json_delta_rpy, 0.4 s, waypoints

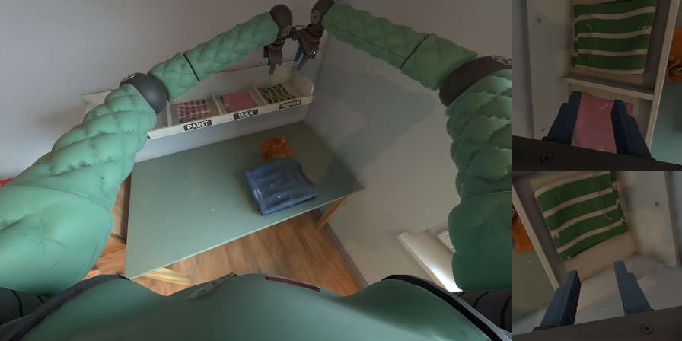R 1045 -204 1287, 39 19 -90, 87 25 43, 39. L 995 -71 1287, 49 6 -87, -85 -16 -50, 35. Base. Head 0 52. Camera 145 -3 1621, 61 0 -79, 0 -100 0

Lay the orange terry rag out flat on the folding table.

{"right": {"position": {"x": -59.8, "y": -24.6, "z": 6.5}, "rotation": {"roll": 1.4, "pitch": 3.3, "yaw": -11.5}}, "left": {"position": {"x": -72.9, "y": -3.7, "z": 4.8}, "rotation": {"roll": 1.9, "pitch": -2.9, "yaw": -5.7}}, "base": {"forward": -0.1, "left": 0.0, "turn_left": 0.0}}
